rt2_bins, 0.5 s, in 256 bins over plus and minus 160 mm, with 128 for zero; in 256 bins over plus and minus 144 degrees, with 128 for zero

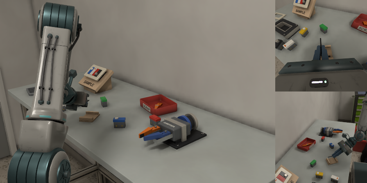R 485 469 67, 72 41 -56, 49 -87 0, 4. Camera -204 -649 550, 63 71 -33, 73 -68 -7

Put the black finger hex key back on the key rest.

0 130 114 133 131 131 122 255
